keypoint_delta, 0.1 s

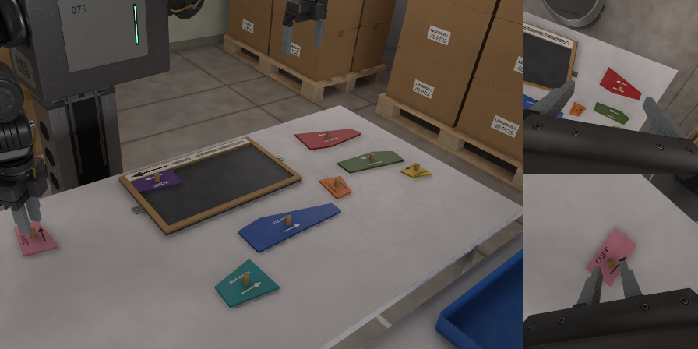R -409 644 722, 0 100 0, 12 0 99, 28. L 140 423 1231, 0 100 0, 72 0 69, 110. Base. Camera 691, 4 57 82, 100 -8 0

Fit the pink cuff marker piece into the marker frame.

R500517500500500500500500500 L500500500 B500500500
